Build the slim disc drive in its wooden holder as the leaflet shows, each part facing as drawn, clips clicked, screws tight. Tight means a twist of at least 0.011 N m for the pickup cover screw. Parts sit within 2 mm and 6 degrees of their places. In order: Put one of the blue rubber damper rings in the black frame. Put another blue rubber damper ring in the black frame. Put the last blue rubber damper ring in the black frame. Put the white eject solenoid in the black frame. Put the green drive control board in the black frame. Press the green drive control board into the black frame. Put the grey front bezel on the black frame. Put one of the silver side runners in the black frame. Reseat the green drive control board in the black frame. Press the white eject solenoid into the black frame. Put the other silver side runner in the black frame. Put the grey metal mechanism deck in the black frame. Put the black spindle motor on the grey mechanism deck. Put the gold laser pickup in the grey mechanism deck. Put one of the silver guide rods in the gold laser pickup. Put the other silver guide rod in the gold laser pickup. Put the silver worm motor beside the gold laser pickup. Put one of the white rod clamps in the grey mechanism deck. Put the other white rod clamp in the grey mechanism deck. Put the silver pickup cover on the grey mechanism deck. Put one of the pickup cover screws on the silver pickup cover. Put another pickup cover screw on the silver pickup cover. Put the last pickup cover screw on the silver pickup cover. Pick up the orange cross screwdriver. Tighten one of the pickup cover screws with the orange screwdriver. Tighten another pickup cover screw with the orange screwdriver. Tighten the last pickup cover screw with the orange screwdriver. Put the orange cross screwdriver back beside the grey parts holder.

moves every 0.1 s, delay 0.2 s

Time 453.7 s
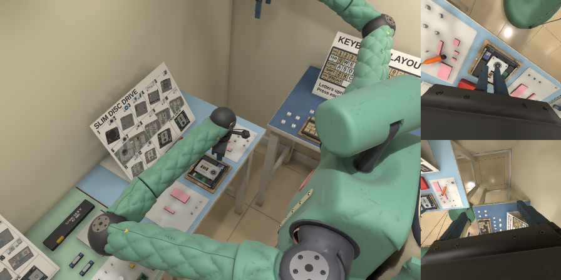C551 R551691577500600500543500590110e660690543 L509771453496600503473502404027e432726355

L499504523508515509500
L499504523508515509500
L500504523507515509500
L500504522507514508500
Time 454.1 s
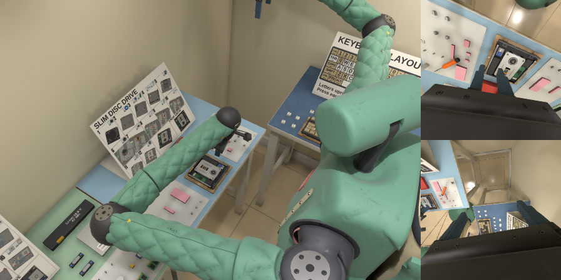C551 R551691577500600500543500590110e660690543 L508773463486598515454507411027e433722360

L500504523508515508500
L500504523508515509500
L500504523508514509500
L500504523508515509500e504492511
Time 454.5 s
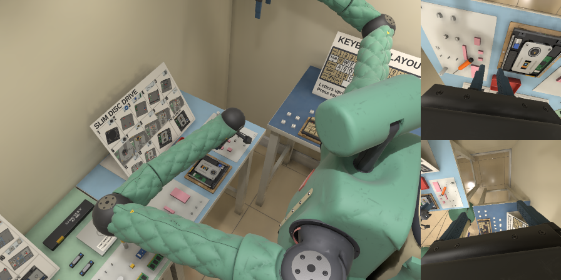C551 R551691577500600500543500590110e660690543 L508776473479594528435509424027e434719365

L499503523508515508500e503492510
L499502524508515508500
L499504523508514508500
L500502523508514509500
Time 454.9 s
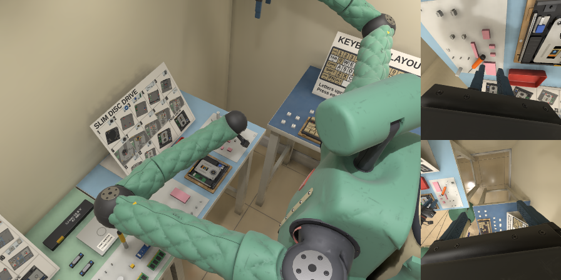C551 R551691577500600500543500590110e660690543 L507778483475587543420507440027e435716368

L500505522508514508500
L500506521508513507500
L498510519508511506500e504504505
L497512518507509505500
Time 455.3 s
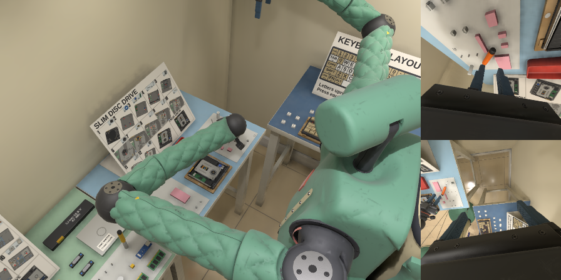C551 R551691577500600500543500590110e660690543 L507781494475578557409502458027e436716371

L496514516506507504500
L498514512505504502500
L498511508503502501500
L499508505
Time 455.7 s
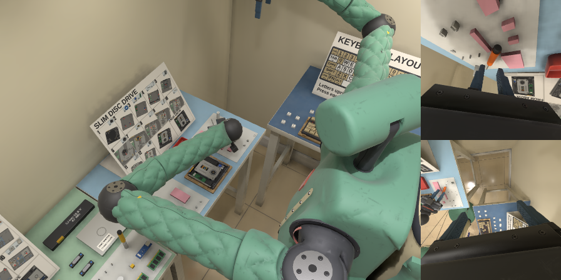C551 R551691577500600500543500590110e660690543 L505786501478571566405498470027e438719371

L500505502500501499500
L501503500500502498500
hold
L500499499
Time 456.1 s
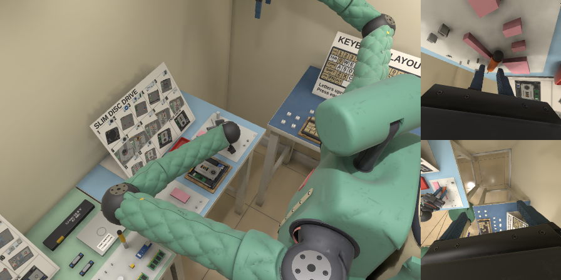C551 R551691577500600500543500590110e660690543 L505790504479570568404500471027e438721371

hold
hold
L501501499500500500496
L502502499500500500490
L502502499
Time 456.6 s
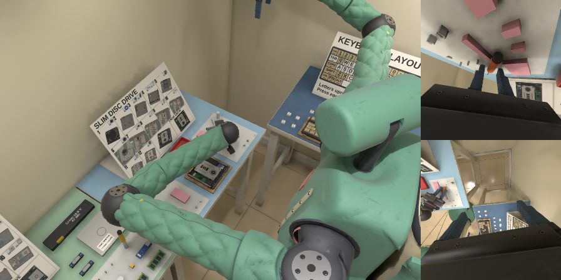C551 R551691577500600500543500590110e660690543 L505790504481571568404500472027e438722371

hold
hold
L500498499500500500491
Le502497505
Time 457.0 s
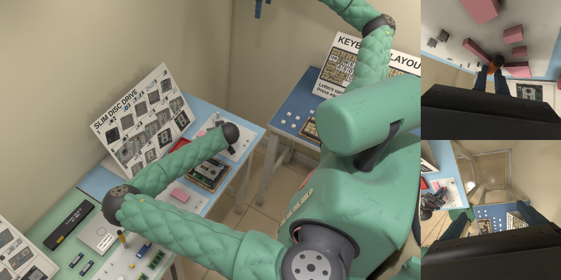C551 R551691577500600500543500590110e660690543 L505792504481571568404500472017e438722371

hold
hold
hold
hold
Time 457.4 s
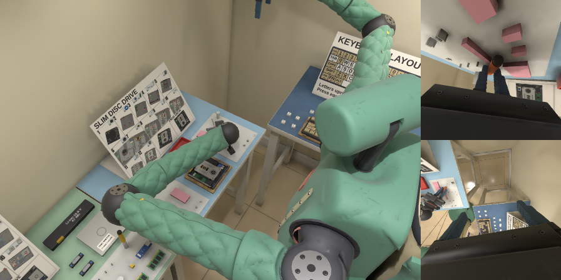C551 R551691577500600500543500590110e660690543 L505792504481571568404500472015e438721372

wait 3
L501496498
L501492498
L500488499
L500487499
L500491499
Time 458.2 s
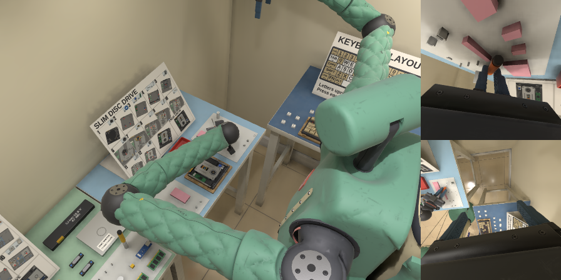C551 R551691577500600500543500590110e660690543 L505790504481571568404500472015e438720371

hold
hold
hold
hold
L501496499499499499500
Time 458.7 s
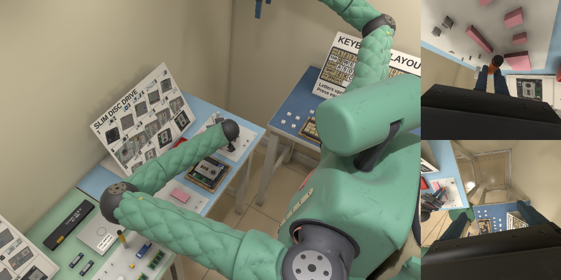C551 R551691577500600500543500590110e660690543 L505787504481571568404500472015e438719371

L501494499499497497500
L500490500497495494500
L500487500496493492500e503496506
L501483501495491489500e503495508
L502482502495489488500e504498508
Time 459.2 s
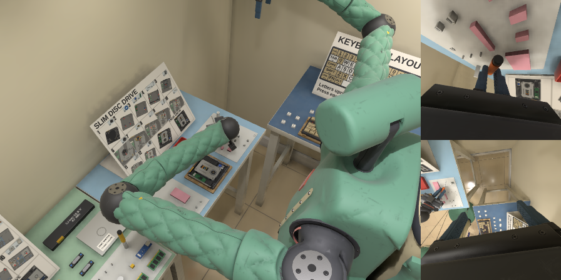C551 R551691577500600500543500590110e660690543 L505785504482574565406505467015e438718372

L501483502494489487500
L500483503494489487500
L500486503494489487500
L501487503495489487500
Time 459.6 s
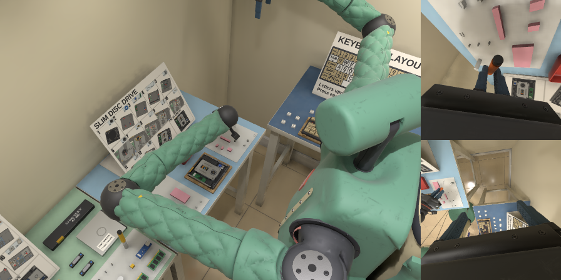C551 R551691577500600500543500590110e660690543 L505778505486582556414518453015e439717374

L501488503495489488500
L501488503494489487500
L501489503494489487500
L500490503494489487500e506506508
